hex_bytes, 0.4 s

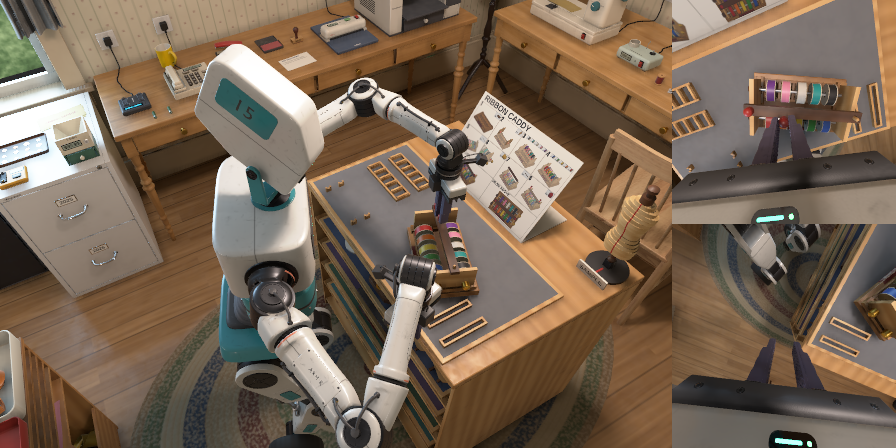R 109 1019 542, 0 100 0, 72 0 69, 32. L 238 1032 930, 0 100 1, 29 1 -96, 18. Base. Camera 1212, -4 75 66, 100 6 0

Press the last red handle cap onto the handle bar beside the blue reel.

800800800800800800C03719D138357EA7F4AD7FFF800800800
